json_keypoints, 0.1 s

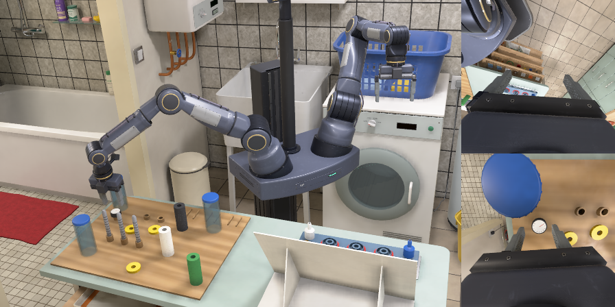R -107 -725 85, -10 11 -99, 70 72 0, 56. L 246 279 354, 17 -11 -98, 56 83 0, 110. Base. Camera 1595 -1024 1125, -80 37 -47, 46 89 -8
{"right": {"points": [-94.5, -737.5, 203.9, -133.4, -752.2, 85.0, -80.1, -697.5, 85.3]}, "left": {"points": [225.8, 292.3, 471.2, 282.4, 332.5, 353.7, 209.1, 225.1, 353.6]}, "base": [0.0, 0.0, 0.000]}

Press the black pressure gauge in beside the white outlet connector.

{"right": {"points": [-94.1, -737.4, 197.9, -133.4, -752.6, 79.3, -80.1, -697.9, 79.2]}, "left": {"points": [226.2, 292.7, 471.0, 282.7, 332.8, 353.5, 209.4, 225.4, 353.4]}, "base": [0.0, 0.1, 0.000]}
